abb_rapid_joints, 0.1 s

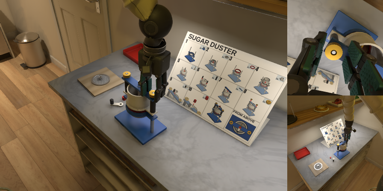R joints 135 -7 -45 128 64 -39 107, 496 -495 214, 0 0 -100, 27 96 0, 40. Torso joints 774. Base. Camera -46 -655 680, 72 25 -65, 33 -94 0
MoveAbsJ [134.7,-7.4,-44.8,128.0,63.9,-39.3,106.6], vmax, fine, tool0;
g_MoveTo 39.9;
Set_torso [773.7];
Set_base [0.0,0.0,0.0];

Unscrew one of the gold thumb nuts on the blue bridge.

MoveAbsJ [134.7,-7.4,-44.8,128.0,63.9,-39.2,106.5], vmax, fine, tool0;
g_MoveTo 16.9;
